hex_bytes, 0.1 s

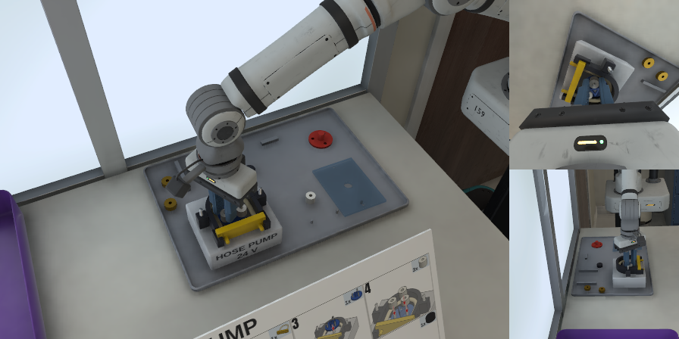R -61 710 528, 0 100 0, -80 0 59, 17. Camera 794, -1 75 66, 100 1 0

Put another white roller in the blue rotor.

801801806800800800B6C
